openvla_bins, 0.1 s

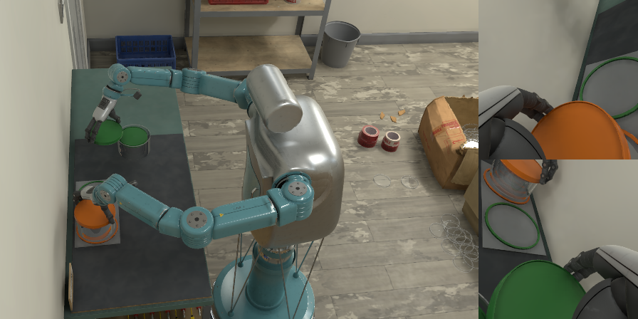R -495 -102 2058, -11 71 69, -56 53 -63, 96, tips 15 -24 116, 21 117 118, 4 116 120. L -467 168 1810, -11 71 70, 82 46 -33, 96, tips 16 25 117, 22 -116 119, 4 -115 120. Base. Camera 1515, 10 -72 -69

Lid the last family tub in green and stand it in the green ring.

145 126 133 128 128 127 255 128 129 128 128 127 128 128 128 128 128 128 128 128 128 128 255 128 128 128 128 128 128 128 128 128 128 128 128
